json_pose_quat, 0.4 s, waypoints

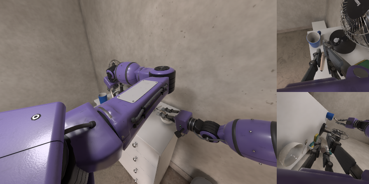R 532 244 146, 12 96 -25, -9 26 96, 13. L 462 706 187, 17 62 -77, 98 -6 17, 13. Camera 101 61 547, 65 58 -49, 67 -74 0
{"right": {"position": [0.532, 0.244, 0.146], "rotation": [0.074, -0.001, 0.791, 0.608], "gripper": 0.013}, "left": {"position": [0.462, 0.706, 0.187], "rotation": [0.167, -0.665, -0.665, -0.295], "gripper": 0.013}}

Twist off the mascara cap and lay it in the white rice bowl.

{"right": {"position": [0.563, 0.230, 0.137], "rotation": [-0.052, 0.300, 0.721, 0.622], "gripper": 0.007}, "left": {"position": [0.439, 0.794, 0.193], "rotation": [0.259, -0.627, -0.596, -0.430], "gripper": 0.007}}
